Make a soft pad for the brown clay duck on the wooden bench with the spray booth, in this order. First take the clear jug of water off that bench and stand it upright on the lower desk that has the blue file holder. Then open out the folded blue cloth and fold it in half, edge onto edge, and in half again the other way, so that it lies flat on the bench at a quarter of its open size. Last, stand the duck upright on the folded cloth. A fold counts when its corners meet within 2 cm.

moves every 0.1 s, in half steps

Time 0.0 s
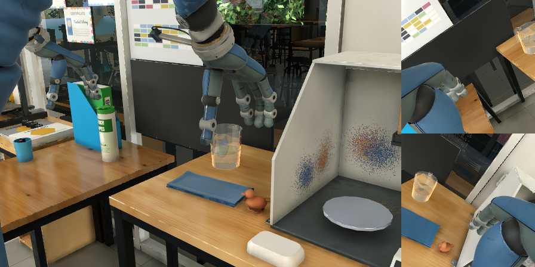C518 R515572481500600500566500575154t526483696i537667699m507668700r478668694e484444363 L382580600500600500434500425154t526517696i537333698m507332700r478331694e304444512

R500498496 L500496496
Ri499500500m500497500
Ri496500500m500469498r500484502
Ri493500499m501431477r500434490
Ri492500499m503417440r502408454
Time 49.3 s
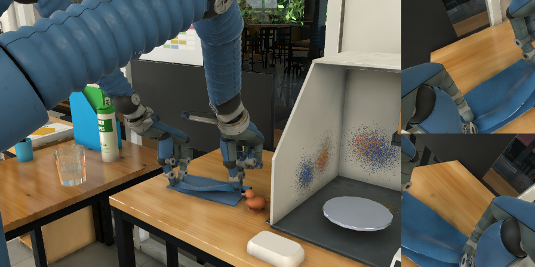C518 R524631528502600492545506589000t527562697i530588699m511572601r482569590e497492418 L475639554509598484436493423000t527442697i530410699m511429604r481433593e388484508

Lt500501501m500500506r500501505
Lm500500506r500501505
Li499497501m500500505r500501505
Lt500499500i500499501m500500505r500501504
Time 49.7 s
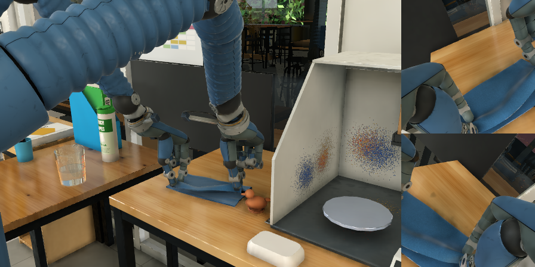C518 R524631528502600492545506589000t527562697i530588699m511572601r482569590e497492418 L475639554509598484436493423000t527443698i530410699m511430611r481434599e388484508

Lt501490497i501507498m500500502r500500501
Lt502480493i503517494m500500497r500499497
Lt502474491i504523491m500500495r500499495
L496498498m500500495r500499496
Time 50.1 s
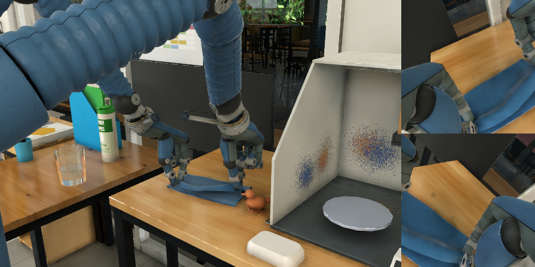C518 R524631528502600492545506589000t527562697i530588699m511572601r482569590e497492418 L475639554509598484436493423000t527439697i530413698m511430611r481434598e388484508

L498492499m500500495r500499496
L499484502t502475491i504523491m500500495r500499496
L502470505m500500495r500499496
L504460509m500499496r500499497
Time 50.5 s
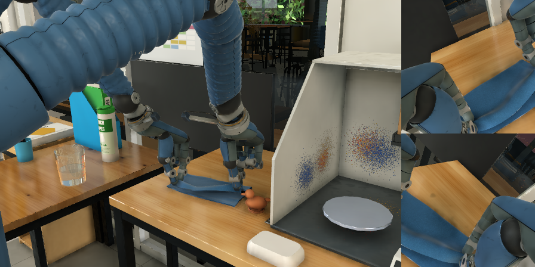C518 R524631528502600492545506589000t527562697i530588699m511572601r482569590e497492418 L475638555509598484437493423000t527439697i530413698m511429604r481432593e388483507

L506458510r500499498
L504462509t502474490m500499498
Lr500499499
hold
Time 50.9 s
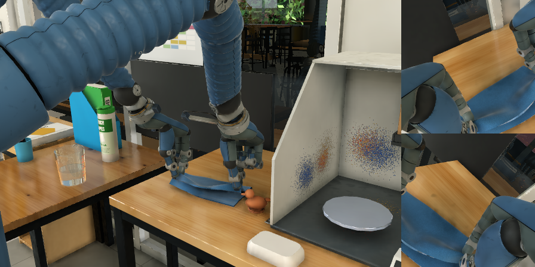C518 R524631528502600492545506589000t527562697i530588699m511572601r482569590e497492418 L476633556509598484436493423000t527439697i530413698m511428601r481431590e388480505

hold
hold
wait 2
L495502497
L494510494497500501500
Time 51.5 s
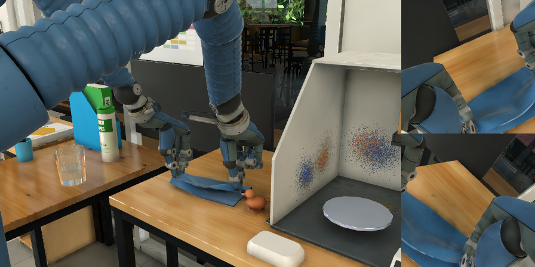C518 R524631528502600492545506589000t527562697i530588699m511572601r482569590e497492418 L476632556509598484436493423000t527439697i530413698m511428601r481431590e388480505

L493522492494500503500
L492530489493500505500t502475491
L491526491493498505500t501482494i503515494m500500503r500502503
L493518492t500497498i500501499m500501507r500504510
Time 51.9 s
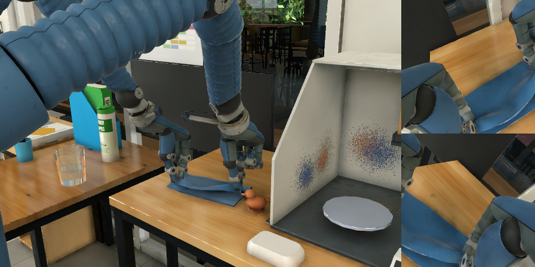C518 R524631528502600492545506589000t527562697i530588699m511572601r482569590e497492418 L475636555506598480437489423000t527439697i530413699m511428602r481431591e389482506

Lt499507500i499491501m499502514r500501511
L497500496500500500500t499509501i498490502m499501508r500501509
L496498498t499510502i498490502r500501507
Lt500504501i499497501m500500504r500502505
